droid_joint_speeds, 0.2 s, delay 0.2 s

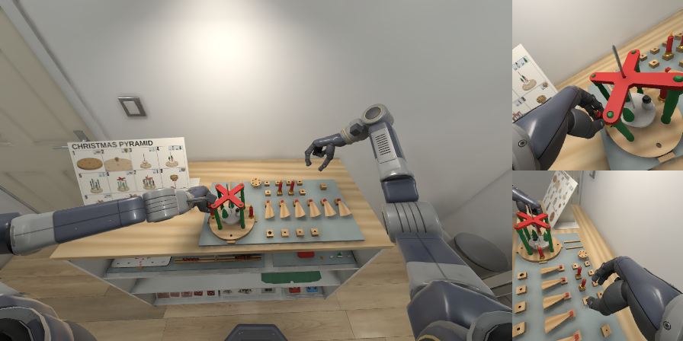R joints 27 73 -31 43 73 -99 -37, 614 -220 193, -26 22 -94, 65 76 0, 31, tips 15 24 125, 24 70 126, 6 70 126, -10 40 66, -21 39 60. L joints 59 89 -107 117 42 -52 83, 482 174 98, 7 -17 -98, -100 -5 -6, 1, tips 15 -39 124, 25 -60 126, 6 -50 124, -11 -42 56, -22 -42 51. Torso joints 624. Base. Camera 118 1 612, 74 1 -67, 1 -100 0

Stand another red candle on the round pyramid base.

[0.00, 0.00, 0.00, 0.00, 0.00, 0.00, 0.00, 0.68, 0.000, 0.000, 0.000, 0.000, 0.000, 0.000, 0.000, 0.000, 0.000, 0.000, 0.000, 0.000, 0.000, 0.000, 0.000, -0.01, -0.04, -0.02, 0.02, -0.10, -0.05, 0.04, 1.00, 0.000, 0.000, 0.000, 0.000, 0.000, 0.000, 0.000, 0.000, 0.000, 0.000, 0.000, 0.000, 0.000, 0.000, 0.000, 0.000, 0.000, 0.000, 0.00]
